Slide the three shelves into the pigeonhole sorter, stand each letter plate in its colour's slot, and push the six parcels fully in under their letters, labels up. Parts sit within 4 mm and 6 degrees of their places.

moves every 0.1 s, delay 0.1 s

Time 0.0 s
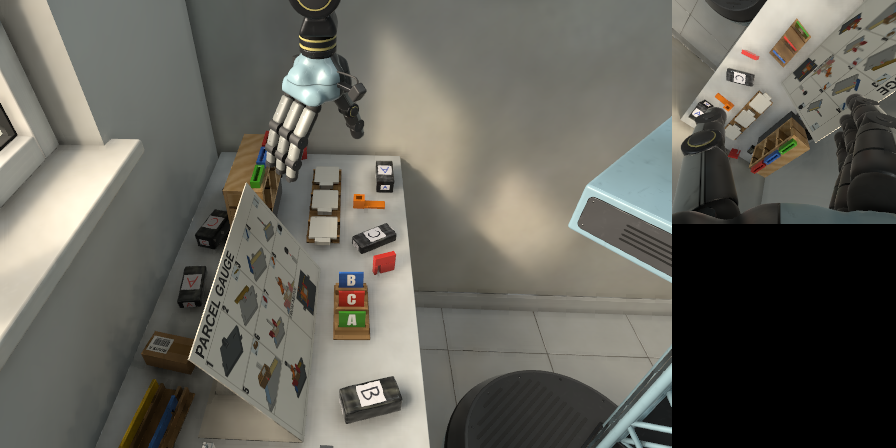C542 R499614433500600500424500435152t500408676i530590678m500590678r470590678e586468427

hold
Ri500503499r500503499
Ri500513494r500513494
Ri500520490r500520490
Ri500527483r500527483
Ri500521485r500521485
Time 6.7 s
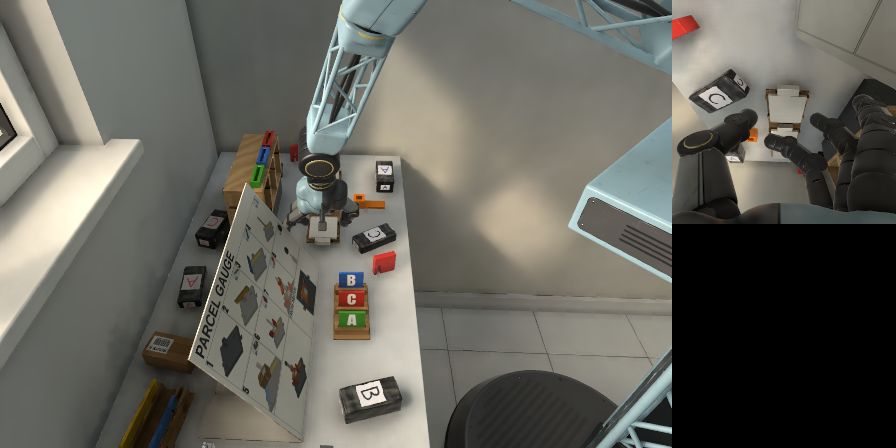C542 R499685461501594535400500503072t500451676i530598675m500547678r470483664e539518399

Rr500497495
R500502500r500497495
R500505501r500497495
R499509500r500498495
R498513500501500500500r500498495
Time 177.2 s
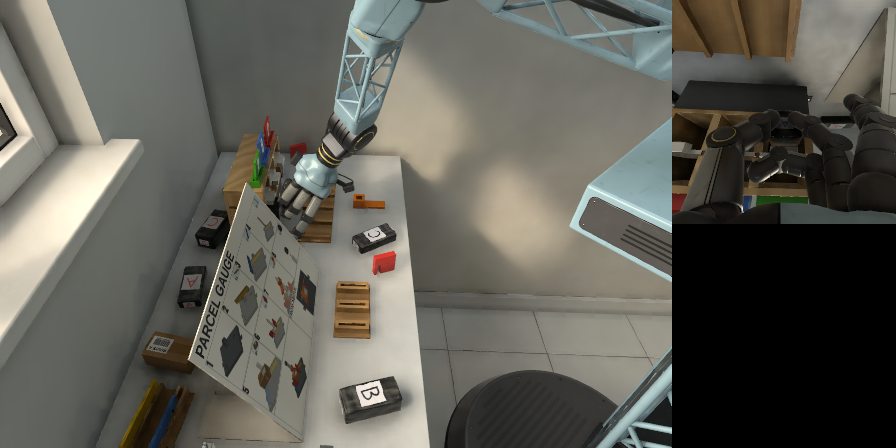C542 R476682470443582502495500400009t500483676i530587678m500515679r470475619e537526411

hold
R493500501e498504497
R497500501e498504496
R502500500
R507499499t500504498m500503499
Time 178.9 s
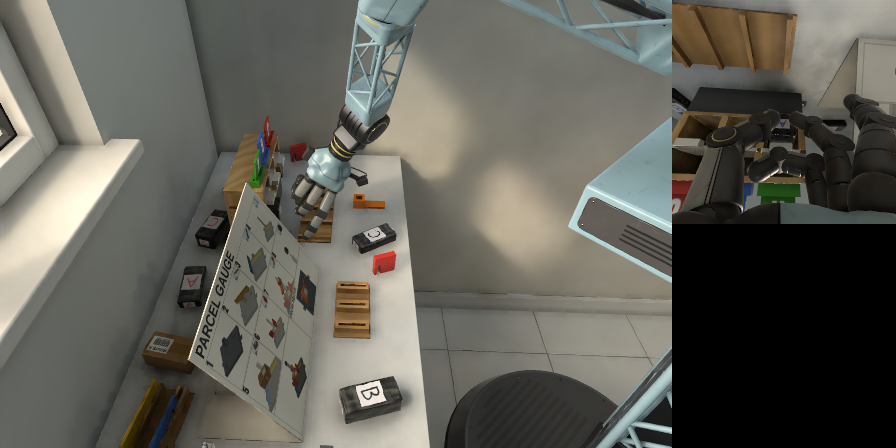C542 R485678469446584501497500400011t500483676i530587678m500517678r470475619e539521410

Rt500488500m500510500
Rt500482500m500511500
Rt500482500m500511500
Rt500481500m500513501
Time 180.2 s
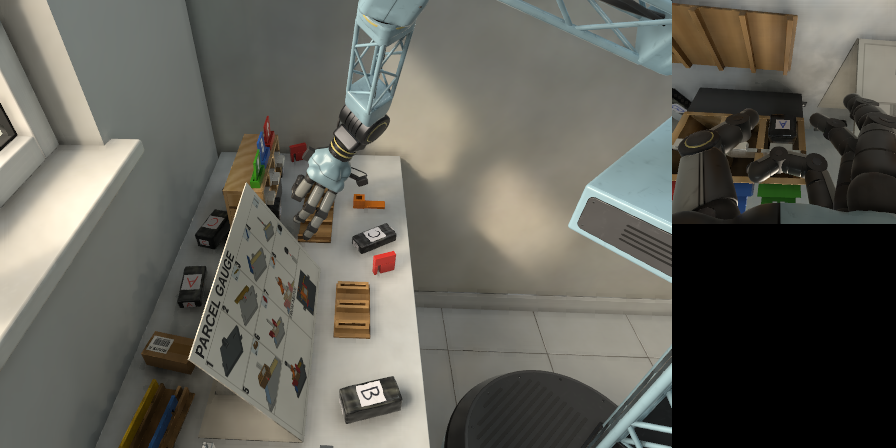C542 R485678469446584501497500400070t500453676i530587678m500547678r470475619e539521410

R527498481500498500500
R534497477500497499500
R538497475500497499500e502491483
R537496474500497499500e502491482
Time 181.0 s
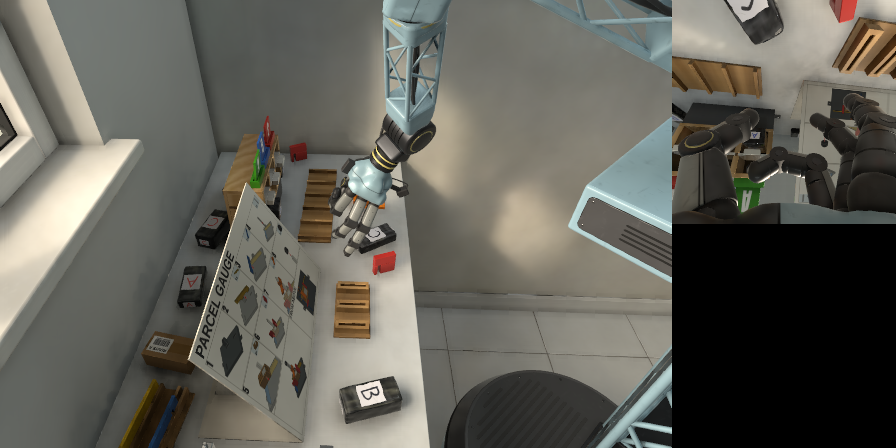C542 R509676452448585498503500400070t500453676i530587678m500547678r470475619e541514399

R516501457500497500500
R515503457499497500500
R514503458500497500500
R513504457500496500500
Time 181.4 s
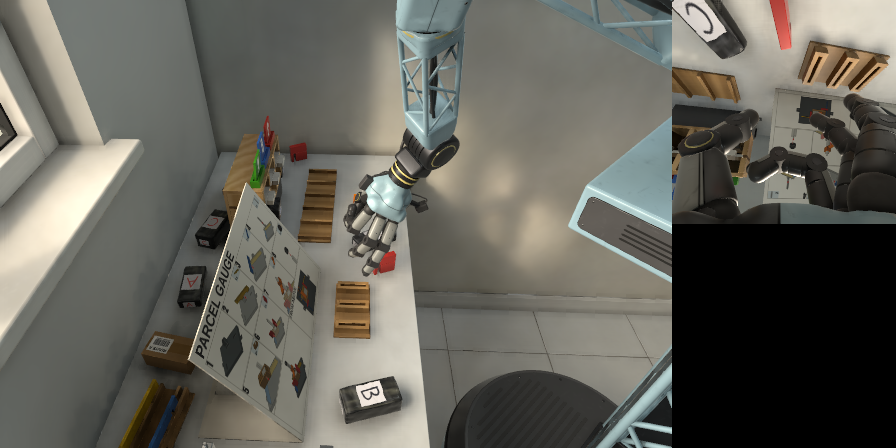C542 R517676435448585496507500400070t500453676i530587678m500547678r470475619e541513388

R512504455500496499500e503502466
R512503455499496499500e504502465
R512501455499497500500e505500464
R512501455500497500500e507500465
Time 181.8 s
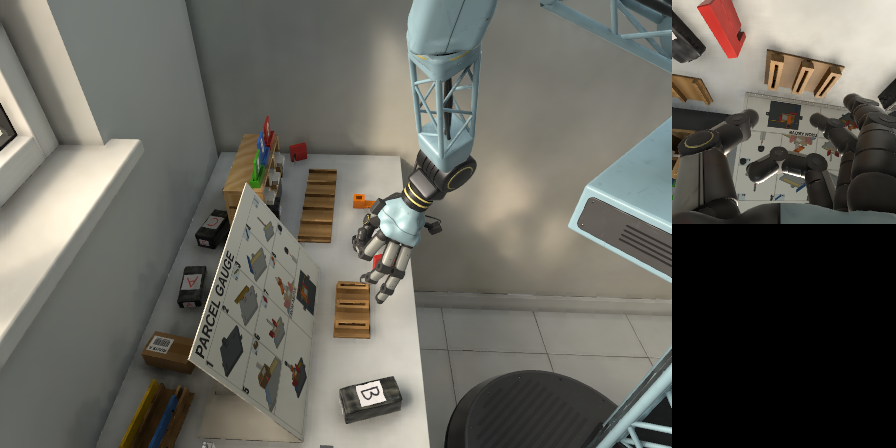C542 R522677418448585493512500401070t500453676i530587678m500547678r470475619e542513375

R512502455500497500500
R512502455500496500500
R513502455500497500500
R513502455500497500500
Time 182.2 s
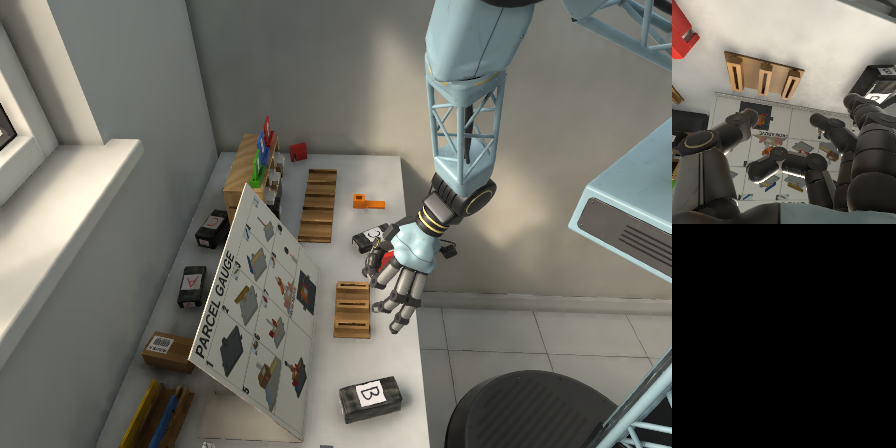C542 R527678399449585491516500401070t500453676i530587678m500547678r470475619e545513361

R511504456500497500500
R509505456500496500500
R505509456500497500500
R503513456499497500500
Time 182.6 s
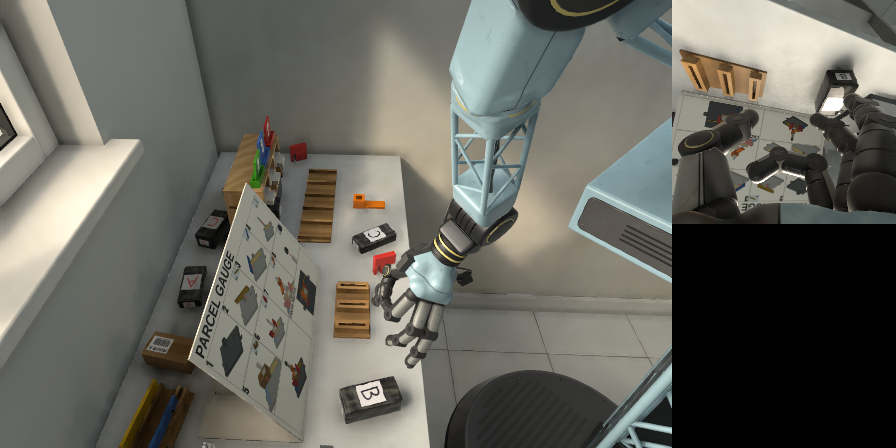C542 R531679381449585489521500402070t500453676i530587678m500547678r470475619e550514346

R502517457
R503518459500498500500
R503514466500498500500
R502510475500498500500
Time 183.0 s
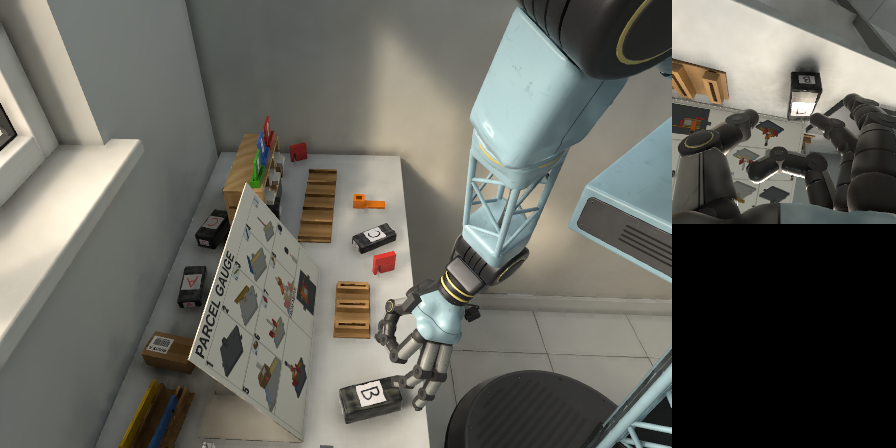C542 R532685364450585487524500403070t500453676i530587678m500547678r470475619e555518333

R500504488
hold
hold
hold
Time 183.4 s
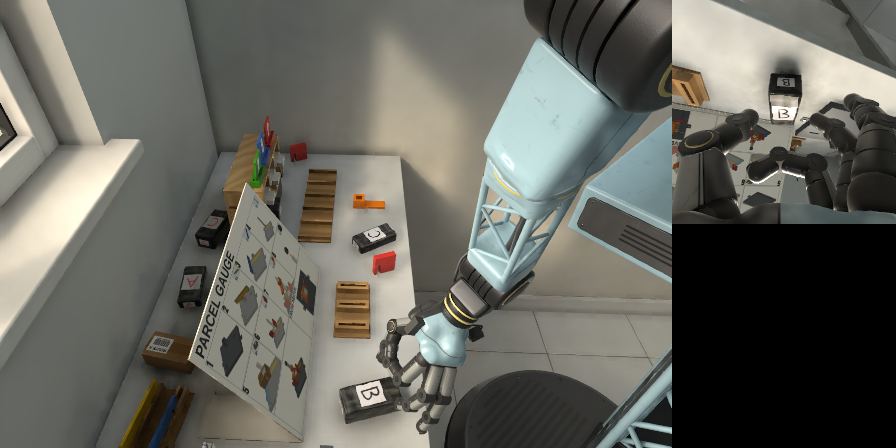C542 R533688357450585487525500403070t500453676i530587678m500547678r470475619e557520328

R500503500e500505496
R499506499
R499510498
R498511499
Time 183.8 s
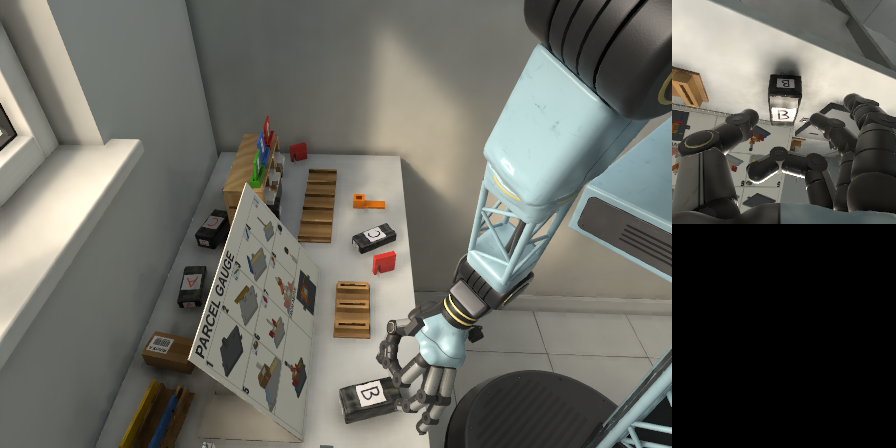C542 R533689357450585486526500403070t500453676i530587678m500547678r470475619e557522327

R498512499
R497512499
R497512499500501500500
R496511500
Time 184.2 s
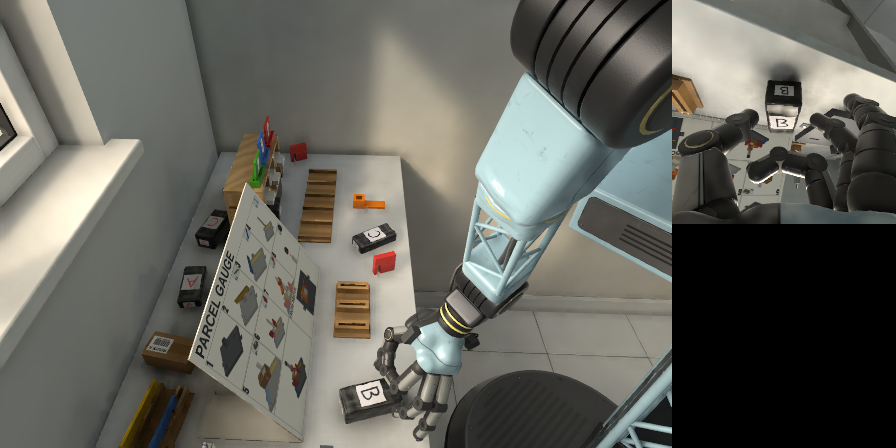C542 R532694356450585486526500403070t500453676i530587678m500547678r470475619e555527326

R497509500
R498507500
R499504500
R500501500
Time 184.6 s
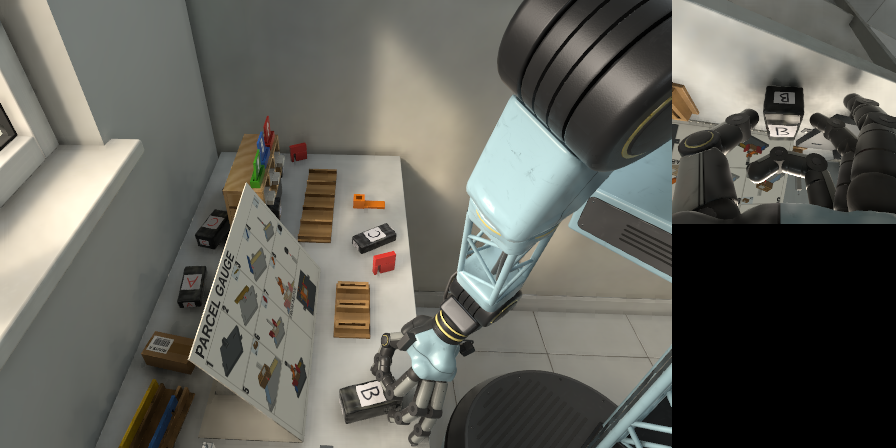C542 R530698356450585487525499403070t500453676i530587678m500547678r470475619e554530326

hold
hold
hold
Rt500518500m500488501
Rm500489502
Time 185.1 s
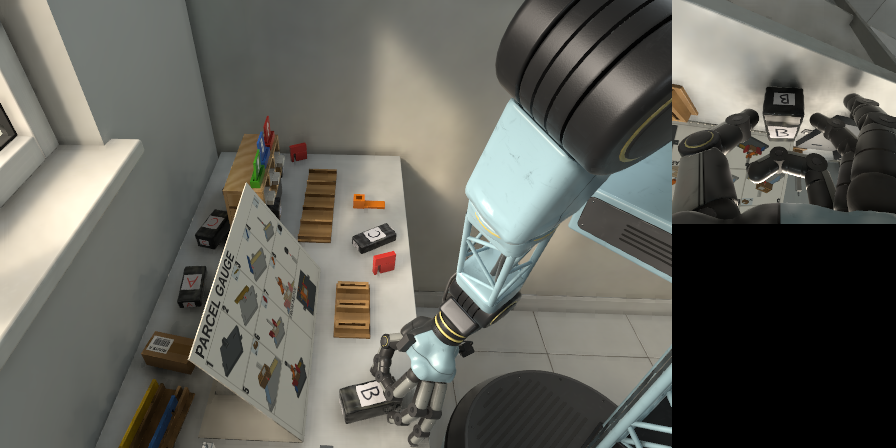C542 R530698356450585487525500403069t500454676i530587678m500546678r470475619e554531326

Rt500515500m500489501
Rt500511500m500488500
Rt500514499m500486499
Rt500518497
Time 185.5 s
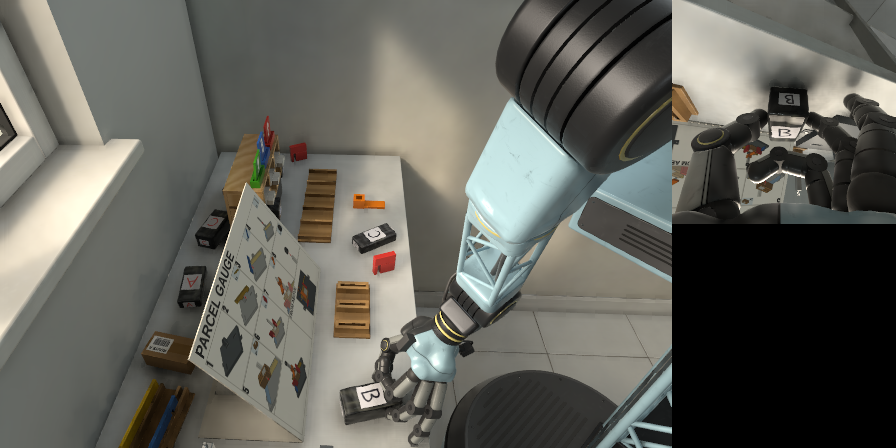C542 R530698356450585487525499403049t500467677i530587678m500539680r470475619e554531326

Rt500521495
Rt500522493
Rt500521492
Rt500519491
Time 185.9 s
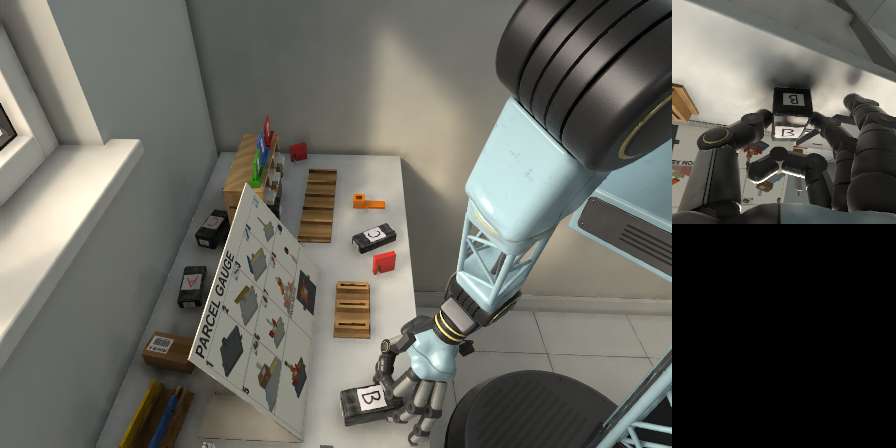C542 R530698356450585487525499403048t500473677i530587678m500545681r470475619e554530326

hold
hold
hold
hold
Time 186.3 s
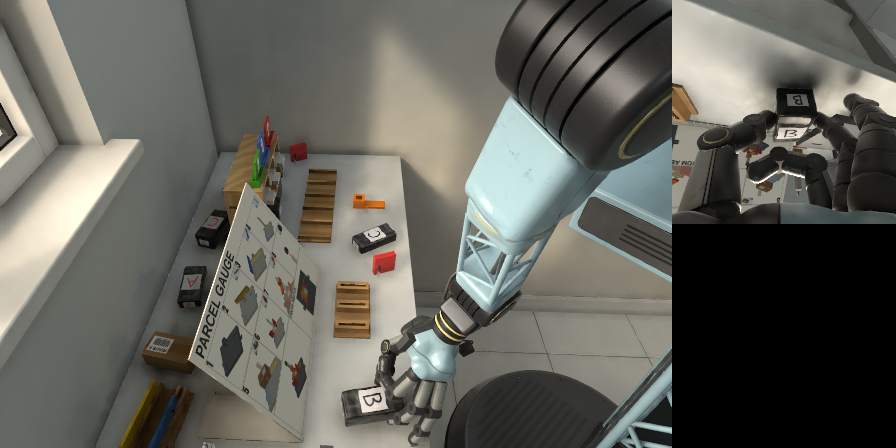C542 R530698356450585486525499403048t500477674i530587678m500548681r470475619e554530326

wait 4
R501499500
R501496500
R502491501
R502487503
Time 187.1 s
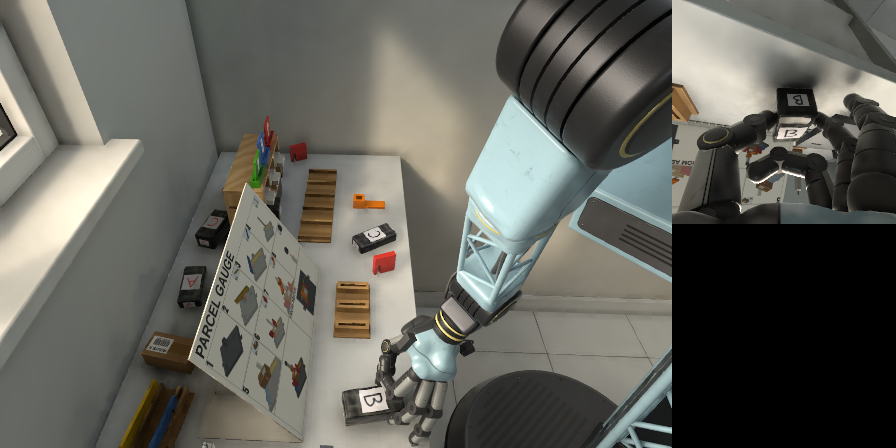C542 R531697356450585486525499403048t500478674i530587678m500549682r470475619e554530326

R502485503
R501486503
R500488501
R500491500
